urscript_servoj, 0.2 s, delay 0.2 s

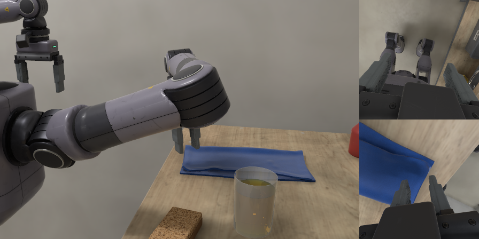R joints 30 114 -21 121 -71 88 -17, 294 -458 66, 5 -8 -100, -61 79 -9, 35. L joints 128 -1 -88 79 -53 98 -97, 338 -51 187, 0 0 -100, 0 -100 0, 94. Torso joints 261. Camera -564 -612 426, 93 19 -32, 20 -98 0
servoj([0.5274, 1.9945, -0.3597, 2.1174, -1.2436, 1.5351, -0.3011]) # right
rq_move(161) # right
servoj([2.2274, -0.0113, -1.5376, 1.3716, -0.9268, 1.7113, -1.7007]) # left
rq_move(0) # left
set_torso([0.261])

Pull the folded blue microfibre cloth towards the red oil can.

servoj([0.3460, 1.9410, -0.1946, 2.0690, -1.2900, 1.5625, 0.0101]) # right
rq_move(139) # right
servoj([2.2266, -0.0113, -1.5380, 1.3718, -0.9271, 1.7106, -1.7007]) # left
